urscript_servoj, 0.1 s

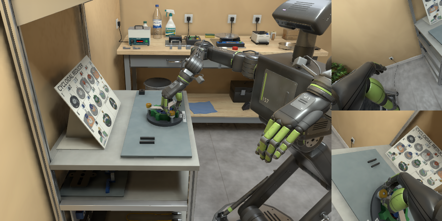R joints 91 75 -89 135 59 -74 64, 409 -264 83, 0 -1 -100, 100 0 0, 12, tips 14 31 124, 26 63 126, 6 54 124, -10 43 56, -22 42 51. L joints 118 80 -74 129 -87 97 -130, 350 305 261, -1 0 -100, -100 -1 1, 96, tips 15 12 123, 21 -106 124, 4 -106 125, -13 -107 122, -28 -104 102. Torso joints 360. Base. Camera 781 691 618, -30 -83 -46, -94 34 1
servoj([1.5931, 1.3116, -1.5485, 2.3551, 1.0351, -1.2913, 1.1125]) # right
rq_move(222) # right
set_thumb([0.014, 0.031, 0.124]) # right
set_index([0.026, 0.063, 0.126]) # right
set_middle([0.006, 0.054, 0.124]) # right
set_ring([-0.010, 0.043, 0.056]) # right
set_little([-0.022, 0.042, 0.051]) # right
servoj([2.0508, 1.3953, -1.2859, 2.2594, -1.5141, 1.6892, -2.2694]) # left
rq_move(0) # left
set_thumb([0.015, 0.012, 0.123]) # left
set_index([0.021, -0.106, 0.124]) # left
set_middle([0.004, -0.106, 0.125]) # left
set_ring([-0.013, -0.107, 0.122]) # left
set_little([-0.028, -0.104, 0.102]) # left
set_torso([0.360])
set_base([0.000, 0.000, 0.0000])

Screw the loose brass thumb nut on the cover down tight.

servoj([1.5945, 1.3071, -1.5479, 2.3550, 1.0381, -1.2977, 1.1157]) # right
rq_move(218) # right
set_thumb([0.014, 0.029, 0.124]) # right
set_index([0.026, 0.065, 0.126]) # right
set_middle([0.007, 0.056, 0.124]) # right
servoj([2.0507, 1.3964, -1.2859, 2.2594, -1.5140, 1.6888, -2.2702]) # left
set_base([0.000, 0.000, -0.0006])
